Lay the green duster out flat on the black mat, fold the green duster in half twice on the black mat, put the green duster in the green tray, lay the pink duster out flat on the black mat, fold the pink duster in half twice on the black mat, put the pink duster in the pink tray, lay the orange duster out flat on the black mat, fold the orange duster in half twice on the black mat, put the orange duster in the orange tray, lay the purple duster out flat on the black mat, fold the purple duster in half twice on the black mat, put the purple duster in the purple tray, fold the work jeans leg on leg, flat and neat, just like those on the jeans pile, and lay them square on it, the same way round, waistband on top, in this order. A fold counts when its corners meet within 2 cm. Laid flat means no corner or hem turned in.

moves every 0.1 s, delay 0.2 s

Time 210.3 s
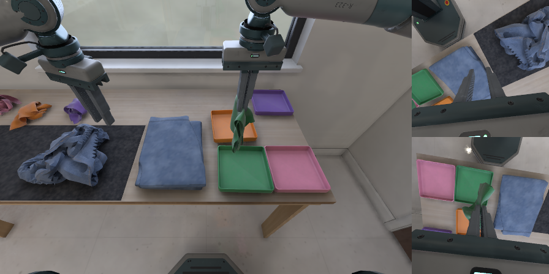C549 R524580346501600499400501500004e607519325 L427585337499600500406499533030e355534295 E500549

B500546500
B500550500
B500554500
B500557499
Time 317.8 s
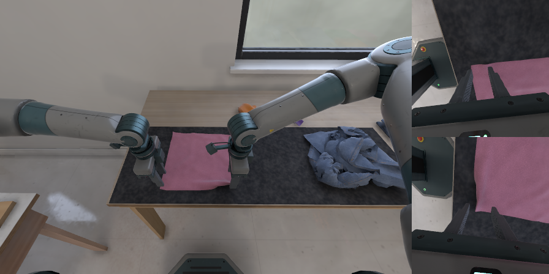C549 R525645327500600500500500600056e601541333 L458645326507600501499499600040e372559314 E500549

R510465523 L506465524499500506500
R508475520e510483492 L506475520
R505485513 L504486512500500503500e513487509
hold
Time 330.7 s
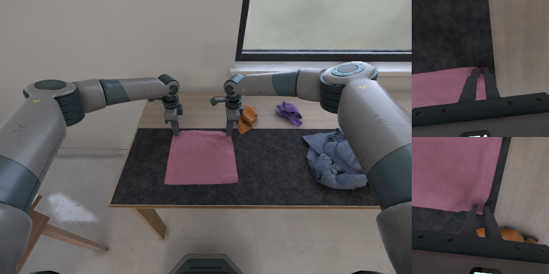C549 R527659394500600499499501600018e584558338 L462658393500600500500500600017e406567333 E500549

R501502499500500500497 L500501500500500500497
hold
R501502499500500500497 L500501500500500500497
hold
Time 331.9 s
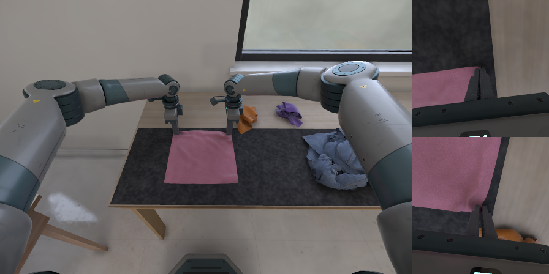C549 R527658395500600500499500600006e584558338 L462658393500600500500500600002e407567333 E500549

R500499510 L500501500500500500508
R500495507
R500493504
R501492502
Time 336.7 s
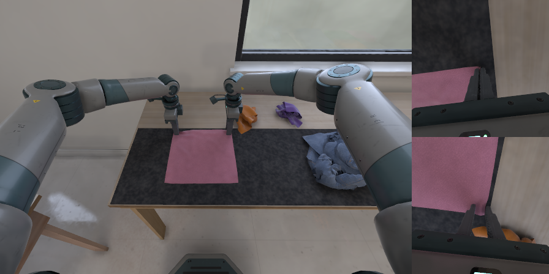C549 R528659397500600499500501600020e582559339 L462658393500600500500500600002e406567333 E500549

hold
R500501499500500500495
hold
R501501499501500500497
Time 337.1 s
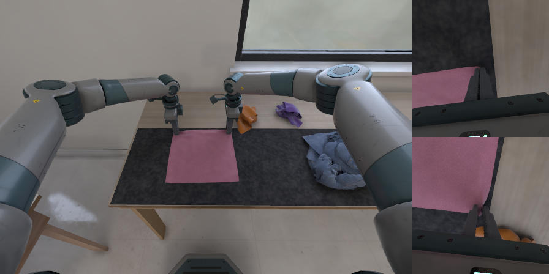C549 R527659397500600499500501600009e582559339 L462658393500600500500500600002e406567333 E500549

hold
R501501499500500500497
R501501499500500500500
hold
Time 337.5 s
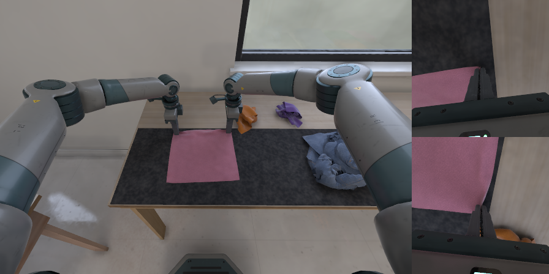C549 R528659397500600500500500600002e582559339 L462658393500600500500500600002e406567333 E500549

R501501499500500500504
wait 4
R500493497501500500490 L500493497501500500490
R500484493502500500500 L500485494502500500500
R500472488503500500500 L500473488503500500500
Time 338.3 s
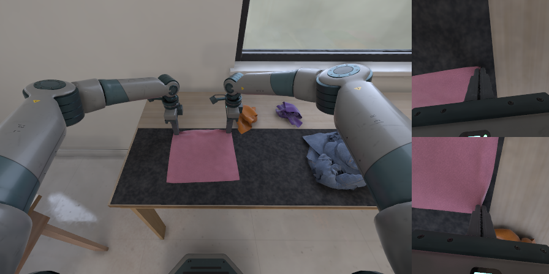C549 R528659397500600499500501600003e582559338 L462658393500600500500500600002e406566333 E500549

R500464483504500500500 L499463482504500500500e482477496
R500460478504500500500 L500458477504500500500
R499461474504500500500 L499458474504500500500
R500463471504500500500 L500462471504500500500
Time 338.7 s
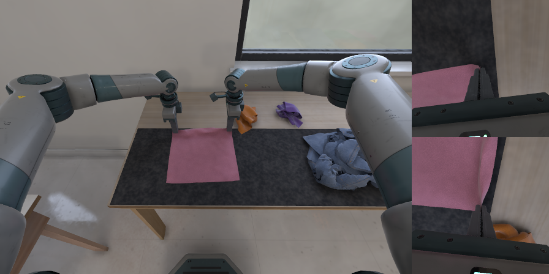C549 R527650392500600504500496600002e588551337 L462649388500600505500495600002e400560331 E500549

R500466468505500500500e520470491 L501466468504500500500
R501469464505500500500 L501469464505500500500e478481491
R502473460505500500500 L501474460505500500500
R502478457505500500500 L501479457505500500500
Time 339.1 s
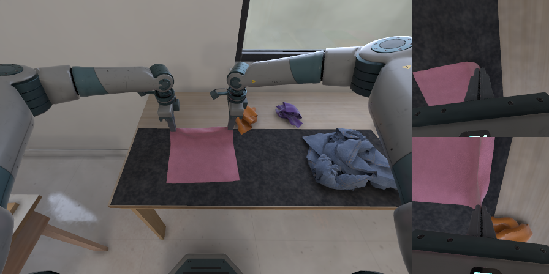C549 R527638383500600510500490600002e596540334 L463638379500600510500490600002e392553328 E500549

R502485455505500500500 L502487455505500500500
R502491454505500500500 L503494455505500500500
R502497454505500500500 L502500455505500500500e488499493
R502503454505500500500 L502506455505500500500
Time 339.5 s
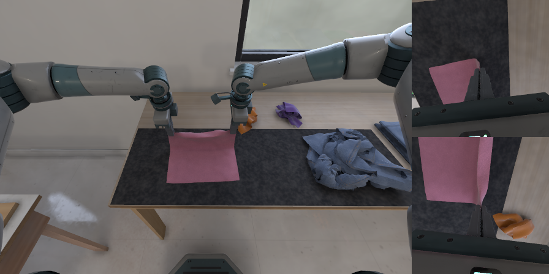C549 R528633370500599516500484599002e602534331 L463633366500599516500484599002e386550325 E500549

R502511454505500500500 L501512456505500500500
R502518457505500500500e504510500 L501518457505500500500
R501525460505500500500 L501523459505500500500
R500530465505500500500 L501528462505500500500
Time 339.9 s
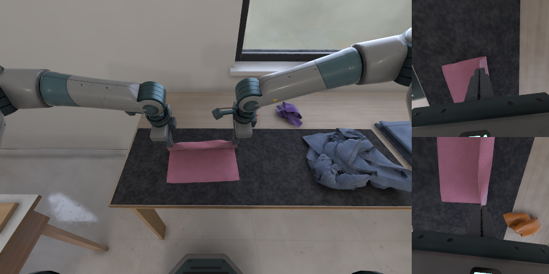C549 R529635356500598521500479598002e605534330 L464636352500598522500478598002e383551323 E500549

R499533469505500500500 L500533465505500500500
R499536473505500500500 L500536470505500500500
R499537477505500500500e493535506 L500538474505501499500
R500533482504500501500 L501532480
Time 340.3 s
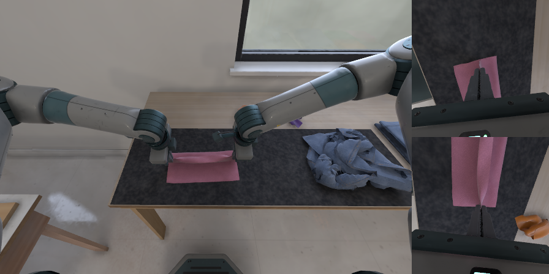C549 R529646346500596527500473596002e604543331 L464646341500596527499473596002e383560322 E500549

R500526486503500501500 L501525486503500500500
R500515491 L501514492502500500500
hold
hold
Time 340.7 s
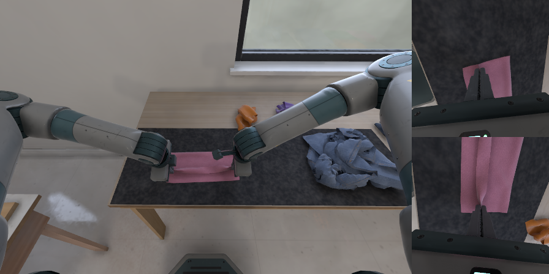C549 R529654342499595530500470595002e603551332 L464654336500595531500469595002e383568322 E500549

hold
hold
R501500498496500500526 L501500498496500500526e502494502
R501501496492500500500 L501501496492500500500
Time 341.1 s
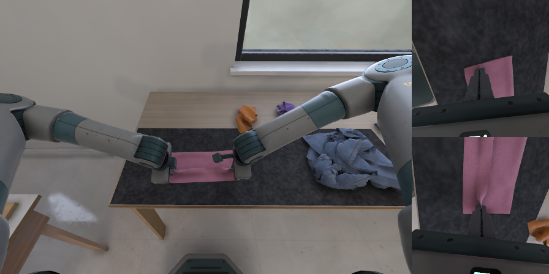C549 R529655341499595530500470595002e603552332 L464655336500595531500469595002e383568322 E500549

R501502494486500499500 L502501495486500500500
R501503492482500500500e499487500 L502502493482500500500
R500503489479500500500 L503502491479500500500
R499503486478500500500 L503502487478500500500
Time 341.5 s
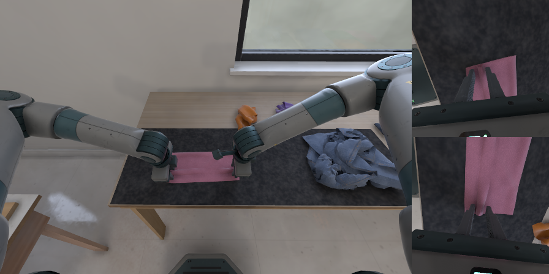C549 R529656340500598518500482598028e603549332 L464656335500598519500481598028e384566322 E500549

R499502483481500500500 L503501484481500500500
R499501480485500501500 L502501481485500500500
R499500479490500501500 L501500480490500500500
R500500480 L501500480
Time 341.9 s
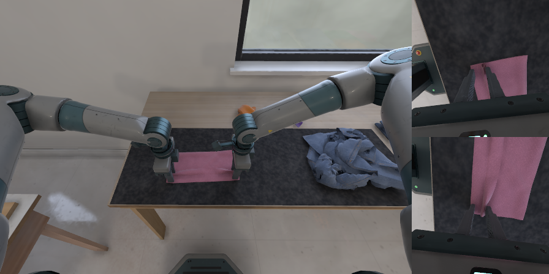C549 R529657335500600497500503600028e603548332 L465656331500600498500502600028e385564323 E500549

R500500483 L501500484
R500500487 L501500487
R500500492
R500500495
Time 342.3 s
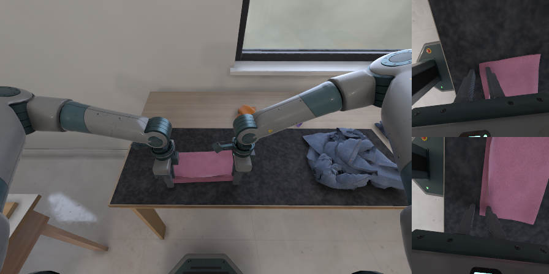C549 R529657330499600493500507600028e603549332 L465657326500600493500507600028e385565323 E500549

hold
hold
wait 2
R500499492 L500500492
R501497486501500500500 L500498486501500500500
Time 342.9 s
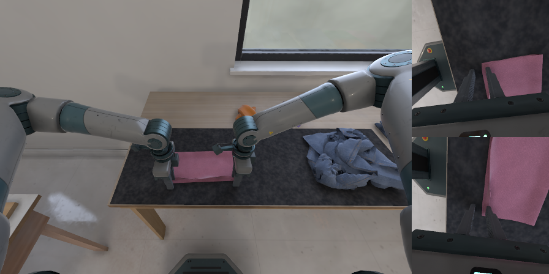C549 R529657329499600492500508600028e603549332 L466657325500600493500507600028e385565323 E500549

R501488484503500500500 L499489484503500500500e497493499
R501477488506500500500 L498478487506500500500
R503467495506500500500 L497469493506500500500
R505464501505500500500e507471494 L496466498505500500500
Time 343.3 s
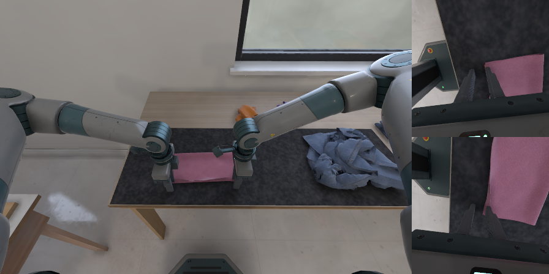C549 R529656325499600494500506600028e604548332 L465656321500600495500505600028e384564323 E500549

R508464506 L495466506
R511467511 L494468513
R514470516 L493470520
R515474519 L492473523
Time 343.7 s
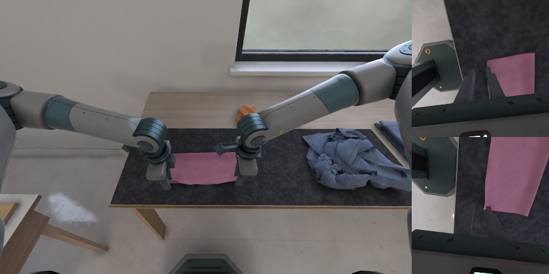C549 R531645326499600499499501600028e607538329 L464645321500600500500500600028e382557322 E500549

R514480518 L494479521
R510486515 L496485516
R506492509 L498492509e499492500
hold
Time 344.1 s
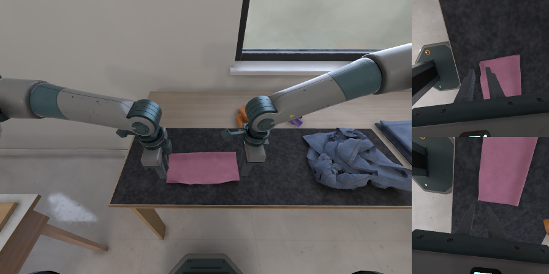C549 R535637332499600499500501600028e612533326 L462637328500600500500500600028e379552321 E500549

hold
hold
L500499499
hold
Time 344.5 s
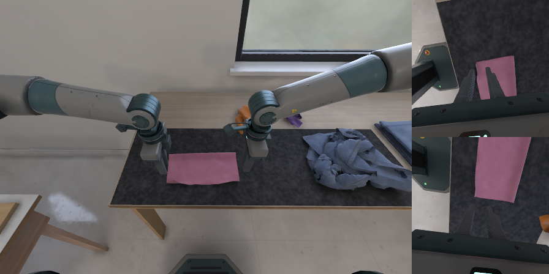C549 R536637334499600499500501600028e613534326 L461637330500600500500500600028e379551321 E500549

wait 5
R498505499500500500472 L501505500499500500472
R495511499499500500500 L502512500
R491520499498500500500 L503520501498500500500
R489526499497500500500 L503526501497500500500
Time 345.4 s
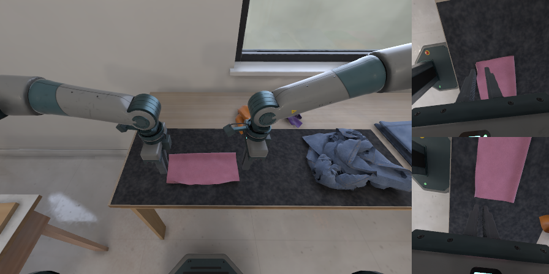C549 R536638334499600499500501600000e612535326 L462638330500600499500501600000e380552321 E500549

R487529500496500500500 L503528501496500500500
R487528500496500500500e481521512 L504528501496500500500
R490524500497500500500 L503523501497500500500
R492518500498500500500 L503517500498499500500
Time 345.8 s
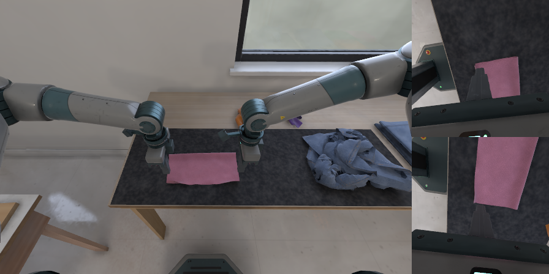C549 R532647334500600495500505600000e607541330 L463647331500600495500505600000e382558322 E500549

R496511500 L502510499
hold
hold
hold
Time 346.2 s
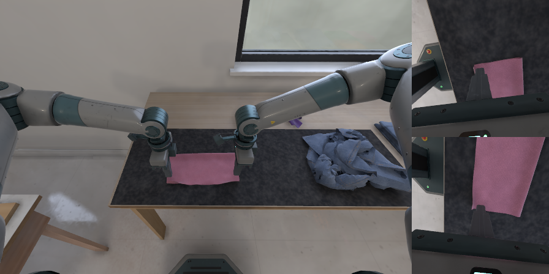C549 R530652334500600493500507600000e605544331 L463652331500600493499507600000e383561323 E500549

hold
R500502499 L499502500
R500505499 L499506500
R500510500 L499510499
R500512500 L500513497
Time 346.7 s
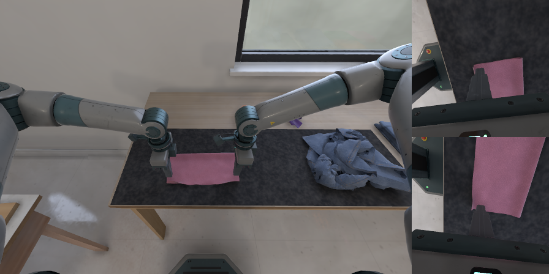C549 R530653334500600493500507600000e604545331 L463652331500600494499506600000e383562323 E500549

R500515500 L501515497
R500515499 L501515498
R501513499500500500500 L501512499
R501510499 L500509499
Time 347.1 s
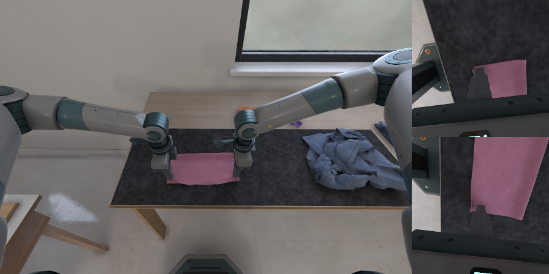C549 R530657334500600493500507600000e604548332 L463657331500600493499507600000e384565322 E500549

L500505499
hold
hold
R500502499500500500524 L500503499499500500527
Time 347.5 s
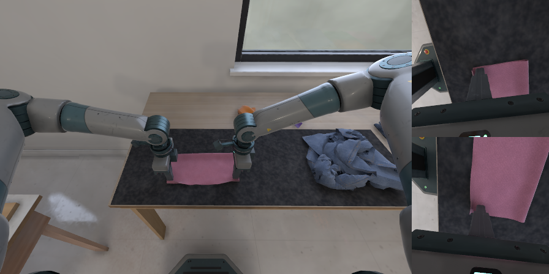C549 R530659335500600493500507600000e604550332 L463659331500600494499506600000e384566323 E500549

hold
L499503501500500500500
hold
hold
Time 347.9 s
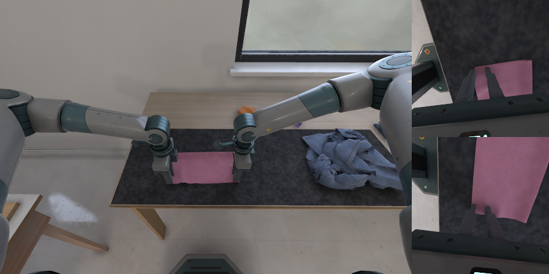C549 R530659335500600493500507600023e603550333 L463659331500600493500507600026e384566323 E500549

R501503500
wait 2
R501497500 L500498502
R501491500 L500492503
R500482500e502486498 L500483503e500487502
R501473500501500500500 L499474501501500500500
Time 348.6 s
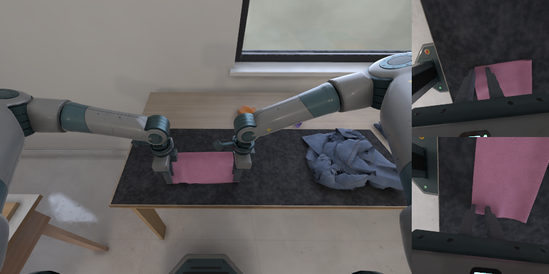C549 R530659335500600493500507600024e604550332 L463658331500600493500507600027e384566323 E500549

R504469500502500500500 L498469501503500500500
R507468502504500500500 L497469503504500500500
R512471505504500500500 L497471507504500500500
R515475507504500500500 L496474509504500500500
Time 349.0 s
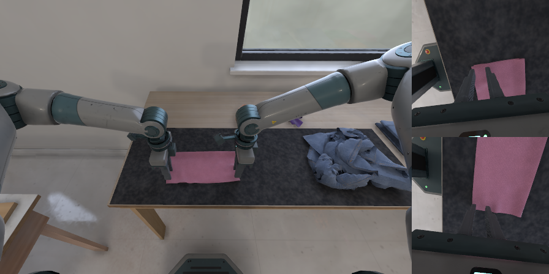C549 R531649335500600495500505600024e606542330 L463648332500600496500504600027e382558322 E500549

R514481507503500500500 L496479509
R511486505 L496485506503500500500
R507492502502500500500 L498491503
L499495501
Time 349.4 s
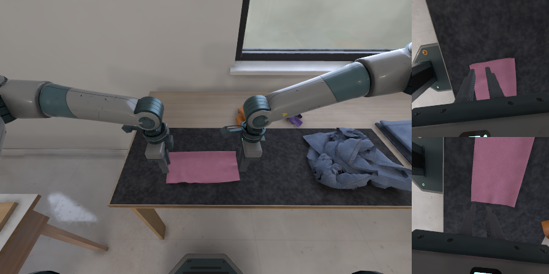C549 R535642337499600499500501600024e611537327 L461642335500600499500501600027e381554321 E500549

hold
R501499500
hold
hold
hold
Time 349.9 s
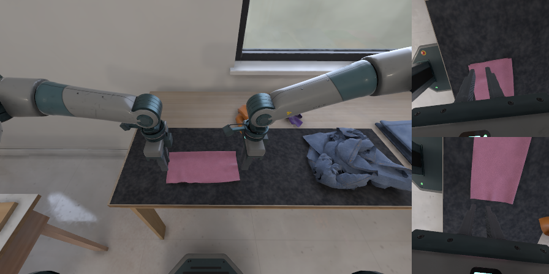C549 R536641338499600500500500600024e612536327 L461640335500600500500500600027e380553321 E500549

R495496505499505499514e490496505 L500498498500496500511
R490494512499510498500 L501498497500490500500
R483491520499516496500 L501497496500483500500
R477489524498521495500 L501497495500479500500
R473488527498524495500 L501497494500476500500
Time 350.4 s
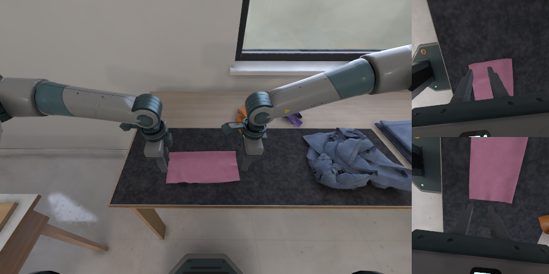C549 R534640340501600499506501600038e608535329 L461640335500600500494500600038e380554321 E500549

R471488527498525495500 L500497494500475500500
R469489525498525495500 L500498494500474500500e500500500
R467491523498525495500 L501498494500474500500
R466493520498526494500 L502498494500474500500
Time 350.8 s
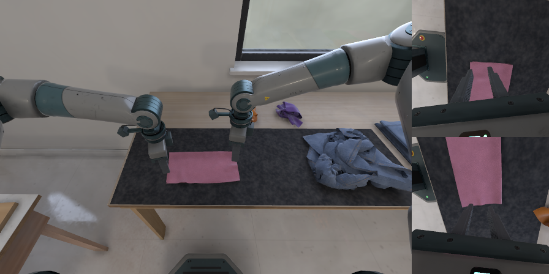C549 R527637348506600495531503595038e596534333 L462640333500600500469500595038e380554321 E500549

R466495517499526494500 L502498495500474500500
R467496513499526494500 L502498496500474500500
R467497510498525495500 L502499496500474500500
R466499508498525495500e455506508 L502500496500474499500
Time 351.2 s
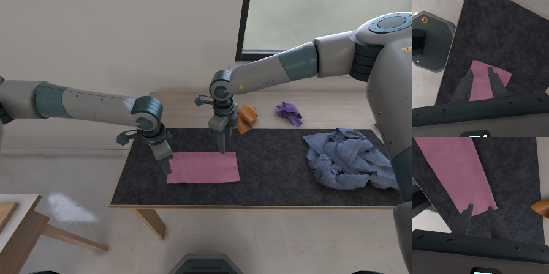C549 R516636355510599491556502583038e581535337 L462640332500600500443500582038e380555321 E500549

R463501507497526496500 L502501495499474499500
R460502506497526496500 L502501496499474498500
R458503505496526496500 L502501496499474498500
R455504505496525497500 L502502497500474498500
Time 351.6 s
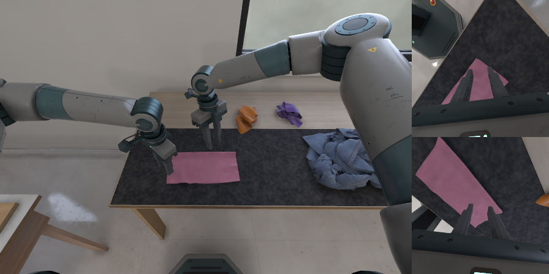C549 R505636357512598484577500563038e568537340 L463640331501600500422501563038e380557321 E500549

R454505504496525497500 L503503497499474499500
R452507504496525497500 L503504497499474499500e499506499
R452508504496526496500 L503505497499474499500
R451509502496526496500 L502506497500474498500
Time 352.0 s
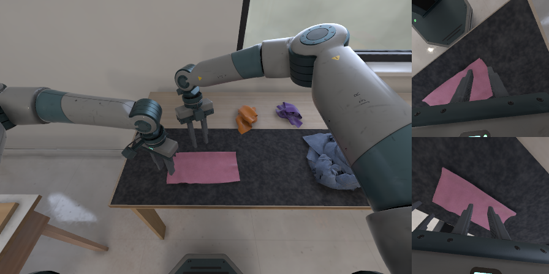C549 R491637359511597476592499539038e553542340 L463641330503600500407503538038e379560320 E500549

R450511501497525496500 L502509497500475498500
R451519498498519497500 L502514498500477498500
R455527495 L502519499499481499500
R465530494500505500500 L502523500500487499500
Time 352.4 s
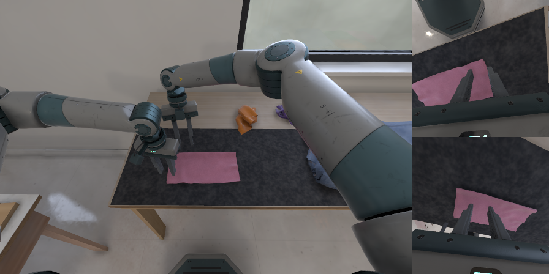C549 R476641360508595469599496513038e536551338 L464644329504600500401504511038e378563319 E500549

R476527494 L501524499
R487518496 L501517499
L501510498
hold
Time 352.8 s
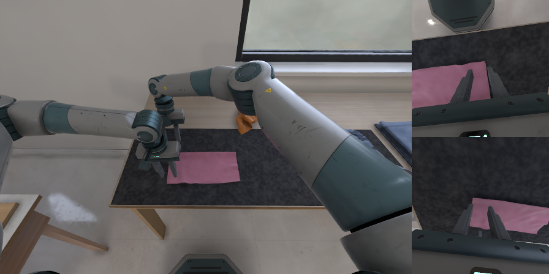C549 R465650358507594468600495506038e526559335 L464651329505600500400505496038e379568318 E500549

hold
hold
hold
hold
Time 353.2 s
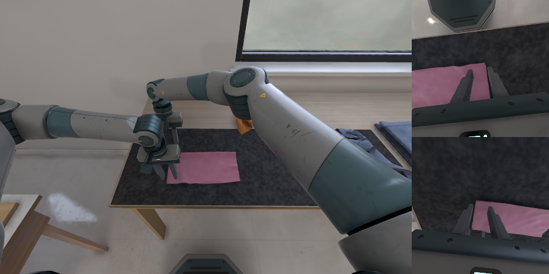C549 R464651358506595468600495506038e525560334 L464653329506600501400506496038e379569318 E500549

hold
R502499499
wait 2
R502501498 L501501500
R503504497500501500500 L502504500
R503509496 L502508500
R503512496500501501500 L502511500e504504502
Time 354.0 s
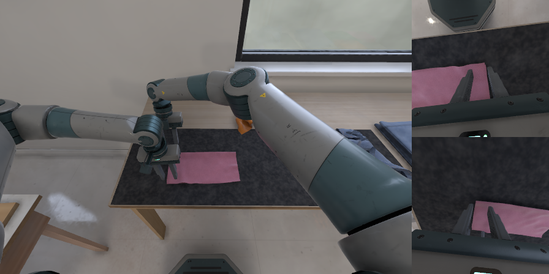C549 R464652358506595468600495506038e526560335 L464654329506600501400506496038e379569318 E500549

R503514496 L501512501500500501500
R503514496 L500512501
R502512496500500501500 L500510500
R501509497 L500508499
